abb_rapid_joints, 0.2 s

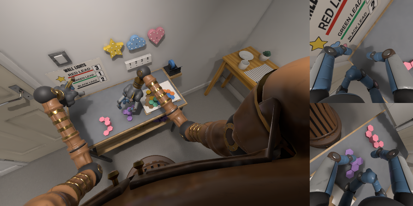R joints 23 15 -39 100 45 -106 16, 572 -3 122, -14 54 -83, 97 24 0, 50, tips 0 -35 179, 52 0 179, 0 35 179, 26 0 113. L joints 2 12 8 112 6 -92 78, 727 303 193, 54 -4 -84, -8 -100 0, 50, tips 0 35 179, 52 0 179, 0 -35 179, 26 0 113. Torso joints 468. Base. Camera 98 -24 915, 46 -18 -87, -36 -93 0
T_ROB_R: MoveAbsJ [23.0,15.1,-38.6,100.3,45.3,-105.6,16.4], vmax, fine, tool0;
T_ROB_R: g_MoveTo 50.0;
T_ROB_R: Set_thumb [0.0,-34.9,178.7];
T_ROB_R: Set_index [52.2,-0.1,179.0];
T_ROB_R: Set_middle [0.2,34.7,179.3];
T_ROB_R: Set_ring [26.1,-0.1,113.2];
T_ROB_L: MoveAbsJ [1.7,11.7,7.7,112.4,6.1,-91.9,77.9], vmax, fine, tool0;
T_ROB_L: g_MoveTo 49.9;
T_ROB_L: Set_thumb [0.0,34.8,178.5];
T_ROB_L: Set_index [52.2,0.0,179.3];
T_ROB_L: Set_middle [0.3,-34.8,179.4];
T_ROB_L: Set_ring [25.7,0.0,113.3];
Set_torso [467.9];
Set_base [0.0,0.0,0.0];

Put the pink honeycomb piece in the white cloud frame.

T_ROB_R: MoveAbsJ [19.1,19.2,-40.4,95.9,48.6,-106.3,12.5], vmax, fine, tool0;
T_ROB_R: g_MoveTo 50.6;
T_ROB_R: Set_thumb [0.0,-35.0,178.8];
T_ROB_R: Set_index [53.0,-0.1,179.5];
T_ROB_R: Set_middle [0.6,34.8,179.2];
T_ROB_R: Set_ring [26.0,-0.1,113.9];
T_ROB_L: MoveAbsJ [1.7,11.7,7.7,112.4,6.2,-91.9,77.9], vmax, fine, tool0;
T_ROB_L: g_MoveTo 50.5;
T_ROB_L: Set_index [51.9,0.0,179.2];
T_ROB_L: Set_middle [0.3,-34.7,179.5];
T_ROB_L: Set_ring [25.7,0.0,113.0];
Set_base [0.2,0.0,0.0];
